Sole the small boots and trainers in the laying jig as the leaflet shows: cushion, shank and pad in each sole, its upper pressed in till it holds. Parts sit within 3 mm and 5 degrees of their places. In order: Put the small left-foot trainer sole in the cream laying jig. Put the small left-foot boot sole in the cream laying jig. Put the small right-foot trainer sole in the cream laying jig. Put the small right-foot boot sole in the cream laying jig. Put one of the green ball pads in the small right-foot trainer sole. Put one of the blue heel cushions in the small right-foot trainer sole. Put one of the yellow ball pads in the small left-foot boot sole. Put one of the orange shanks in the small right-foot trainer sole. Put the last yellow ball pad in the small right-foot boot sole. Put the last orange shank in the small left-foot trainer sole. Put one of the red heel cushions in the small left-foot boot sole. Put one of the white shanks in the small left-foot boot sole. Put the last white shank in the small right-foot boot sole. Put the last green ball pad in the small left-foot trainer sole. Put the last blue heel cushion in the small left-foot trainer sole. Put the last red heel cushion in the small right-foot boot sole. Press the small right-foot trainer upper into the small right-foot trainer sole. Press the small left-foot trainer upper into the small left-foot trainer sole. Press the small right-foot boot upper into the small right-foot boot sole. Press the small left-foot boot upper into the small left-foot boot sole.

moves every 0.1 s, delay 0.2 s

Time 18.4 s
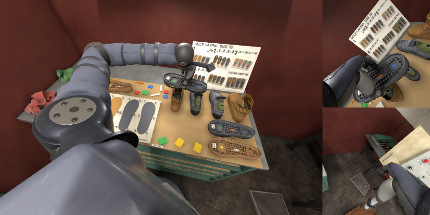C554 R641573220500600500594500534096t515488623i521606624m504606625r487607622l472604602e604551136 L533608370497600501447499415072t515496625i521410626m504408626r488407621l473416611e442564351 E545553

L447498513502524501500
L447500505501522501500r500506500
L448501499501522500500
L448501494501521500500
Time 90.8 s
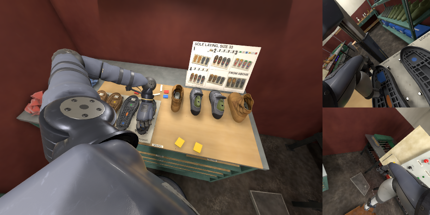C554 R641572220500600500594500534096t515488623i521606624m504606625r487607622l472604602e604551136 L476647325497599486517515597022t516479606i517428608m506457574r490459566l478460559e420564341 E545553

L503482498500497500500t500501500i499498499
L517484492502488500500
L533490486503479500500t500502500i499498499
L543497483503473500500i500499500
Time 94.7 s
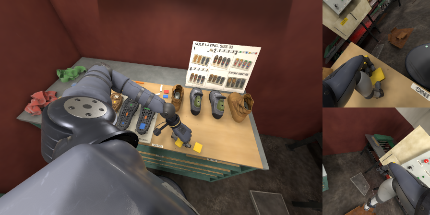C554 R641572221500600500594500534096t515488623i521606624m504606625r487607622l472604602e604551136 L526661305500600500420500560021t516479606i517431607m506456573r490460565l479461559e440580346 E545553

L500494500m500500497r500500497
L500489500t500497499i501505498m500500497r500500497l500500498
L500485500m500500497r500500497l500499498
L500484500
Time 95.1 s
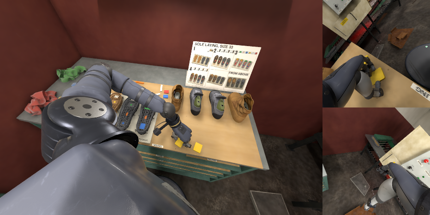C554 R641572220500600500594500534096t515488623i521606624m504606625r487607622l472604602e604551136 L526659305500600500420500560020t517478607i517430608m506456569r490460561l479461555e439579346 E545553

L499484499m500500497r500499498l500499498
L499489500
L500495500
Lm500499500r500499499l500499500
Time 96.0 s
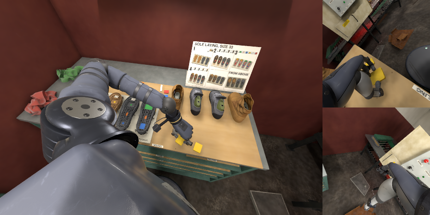C554 R641572221500600500594500534096t515488623i521606624m504606625r487607622l472604602e604551136 L526652305500600500420500560020t517478607i517430608m506455565r490458558l478459552e438577347 E545553

L483480514500493499500
L469485523500488499500
L460491528500484500500
L457497531500483500500
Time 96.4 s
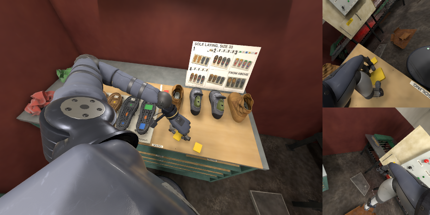C554 R641572221500600500594500534096t515488623i521606624m504606625r487607622l472604602e604551136 L518644311501600500414501552020t517478607i517430608m506455565r490458558l478459552e426569344 E545553

L458499533500482499500
L459500534500482500500
L459500533500483500500
L459500532500483500500
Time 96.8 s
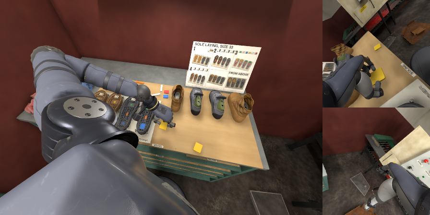C554 R641572220500600500594500534096t515488623i521606624m504606625r487607622l472604602e605551136 L502643324502600500404501529020t517478607i517430608m506455565r490458558l478459552e411559335 E545553

L457501532500482500500
L456501532500482499500e482483475
L456500532501482499500e482489473
L456500531501481500500
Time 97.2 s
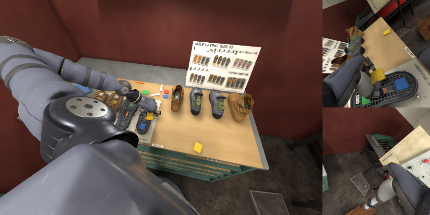C554 R641572221500600500594500534096t515488623i521606624m504606625r487607622l472604602e604551136 L481644340502600500400502499020t517478607i517430608m506455565r490458558l478459552e398546321 E545553

L455500529500481500500
L455499528501480500500
L453499526501479500500
L451499524501478500500
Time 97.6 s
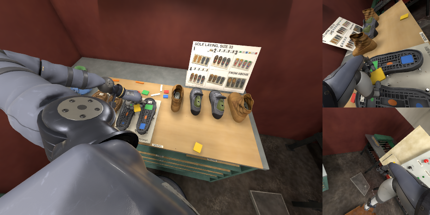C554 R641572220500600500594500534096t515488623i521606624m504606625r487607622l472604602e604551136 L463643352503600502404503474020t517478607i517430608m506455565r490458558l478459552e392544312 E545553

L451500522501478500500
L451500520500477500500
L450500518501476500500
L449501516501476500500
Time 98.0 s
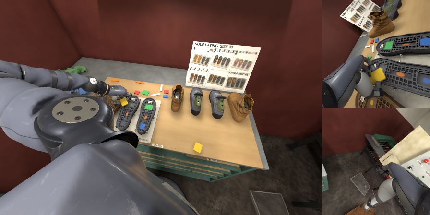C554 R641572221500600500594500534096t515488623i521606624m504606625r487607622l472604602e604551137 L442643363502600503418504443020t517478607i517430608m506455565r490458558l478459552e387543301 E545553

L449501515501475500500
L449501514501475500500
L448502514501475500500
L449502515501476501500
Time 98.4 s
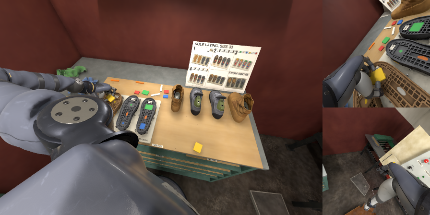C554 R641572221500600500594500534096t515488623i521606624m504606625r487607622l472604602e604551137 L419643370501600505445505416020t517478607i517430608m506455565r490458558l478459552e385543294 E545553

L459503512501480501500
L471505508501486501500
L484509504500493501500
L495512502
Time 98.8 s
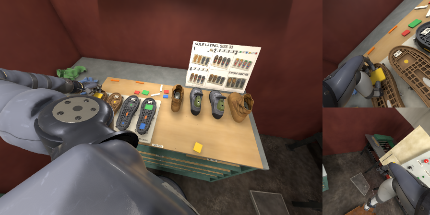C554 R641572220500600500594500534096t515488623i521606624m504606625r487607622l472604602e604551136 L397645376499600506478506403020t517478607i517430608m506455565r490458558l478459552e386541295 E545553

L500509500
hold
hold
hold
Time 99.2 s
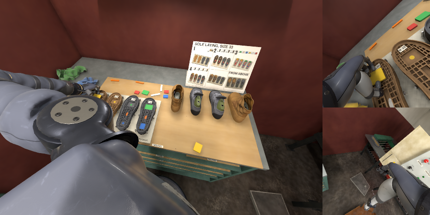C554 R641572220500600500594500534096t515488623i521606624m504606625r487607622l472604602e604551136 L396649376498600506479505402020t517478607i517430608m506455565r490458558l478459552e386544296 E545553

hold
L499500501500499494500
L499501502499500489500
L499502501499500492500
L500503500
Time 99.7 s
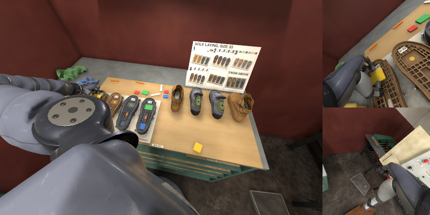C554 R641572220500600500594500534096t515488623i521606624m504606625r487607622l472604602e604551136 L396649376504600506480506402020t517478607i517430608m506455565r490458558l478459552e384547294 E545553

hold
hold
hold
hold
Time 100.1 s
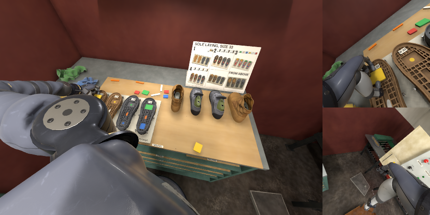C554 R641572220500600500594500534096t515488623i521606624m504606625r487607622l472604602e604551136 L396650377509599505480507402020t517478607i517430608m506455565r490458558l478459552e383552290 E545553

L499502500500501499500
L500505500499502499500
L501504498
L502503497
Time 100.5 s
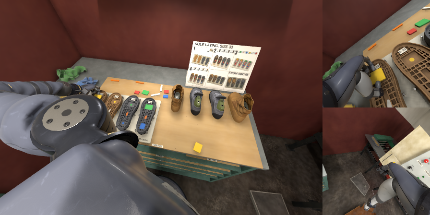C554 R641572221500600500594500534096t515488623i521606624m504606625r487607622l472604602e604551137 L396650377510599505479507402020t517478607i517430608m506455565r490458558l478459552e383553290 E545553

L502502497
hold
hold
L500500501
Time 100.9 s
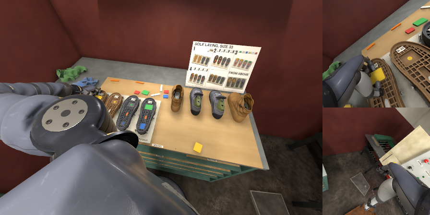C554 R641572220500600500594500534096t515488623i521606624m504606625r487607622l472604602e604551136 L397651376510599504479506402020t517478607i517430608m506455565r490458558l478459552e383555290 E545553

hold
Lt500498499i501504499
Lt500499500i500501500
Lt500501500i500499500
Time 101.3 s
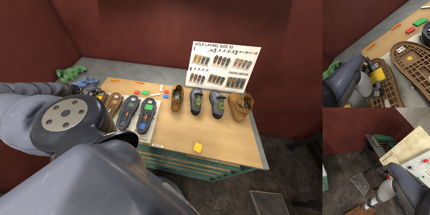C554 R641572220500600500594500534096t515488623i521606624m504606625r487607622l472604602e604551136 L397651376510599504479506402020t517478607i517430608m506455565r490458558l478459552e383555290 E545553

Lt500503500i500498500
Lt499504500i499496500
Lt499502500m500501504r500501503l500502502
Lm500500506r500501504l500502503
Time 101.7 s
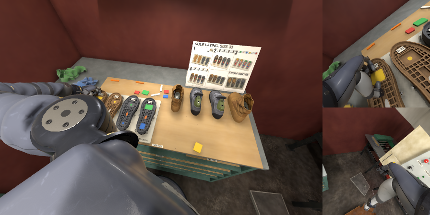C554 R641572220500600500594500534096t515488623i521606624m504606625r487607622l472604602e604551136 L397651376510599504479506402023t517480607i517429608m506455565r490458558l478459552e383555290 E545553

Lt500499499m500501507l500501502
Lm500500505r500500502l500500502
L500497500r500500502
L500495500m500500502r500500502l501500502
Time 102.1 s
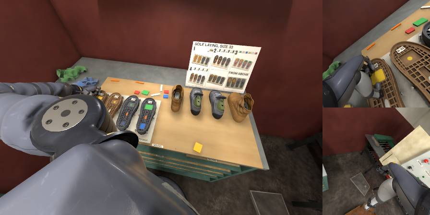C554 R641572221500600500594500534096t515488623i521606624m504606625r487607622l472604602e604551136 L397651376510599504479506402024t516481607i516426608m506456572r490459561l478460555e383555290 E545553

L499493499r500500502
L499492499r500500502l500500502
L500495500r500500502l500500502
hold
